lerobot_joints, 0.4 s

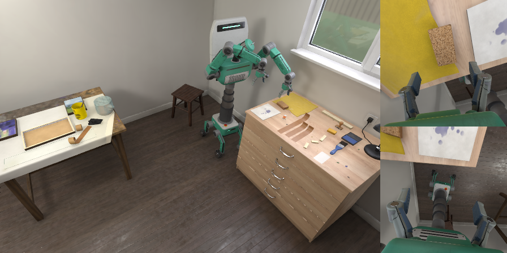R joints 157 -10 46 88 -11 -69 50, 399 45 1135, 0 0 -100, 0 -100 0, 116. L joints 145 -12 -12 95 21 -54 -17, 535 286 1012, -1 0 -100, -3 -100 0, 96. Torso joints 280. Base. Camera 1940 -1387 2310, -69 32 -66, 41 91 1
{"right_j1.pos": 156.6, "right_j2.pos": -10.5, "right_j3.pos": 45.8, "right_j4.pos": 87.8, "right_j5.pos": -10.6, "right_j6.pos": -68.7, "right_j7.pos": 49.8, "right_grip.pos": 100, "left_j1.pos": 144.9, "left_j2.pos": -12.3, "left_j3.pos": -11.9, "left_j4.pos": 94.5, "left_j5.pos": 21.0, "left_j6.pos": -54.1, "left_j7.pos": -17.4, "left_grip.pos": 83, "t1.pos": 279.8, "forward.pos": 0.0, "left.pos": 0.0, "turn_left.pos": 0.0}

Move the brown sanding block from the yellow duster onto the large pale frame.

{"right_j1.pos": 156.6, "right_j2.pos": -10.5, "right_j3.pos": 45.8, "right_j4.pos": 87.8, "right_j5.pos": -10.5, "right_j6.pos": -68.8, "right_j7.pos": 49.8, "right_grip.pos": 100, "left_j1.pos": 144.2, "left_j2.pos": -11.9, "left_j3.pos": -10.4, "left_j4.pos": 93.6, "left_j5.pos": 19.6, "left_j6.pos": -52.9, "left_j7.pos": -15.9, "left_grip.pos": 83, "t1.pos": 279.9, "forward.pos": 0.0, "left.pos": 0.0, "turn_left.pos": 0.0}
